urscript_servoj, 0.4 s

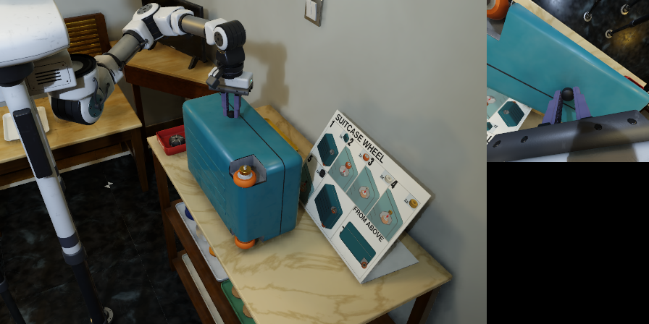R joints -42 103 72 118 70 99 56, 619 -132 321, 0 0 -100, -71 71 0, 21. Torso joints 665. Base. Camera 153 -1120 1006, 36 70 -62, 89 -45 0
servoj([-0.7406, 1.7991, 1.2637, 2.0611, 1.2230, 1.7212, 0.9724])
rq_move(207)
set_torso([0.665])
set_base([0.000, 0.000, 0.0000])

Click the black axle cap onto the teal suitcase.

servoj([-0.5944, 1.8408, 1.2833, 2.0275, 1.2008, 1.6966, 0.8588])
rq_move(255)
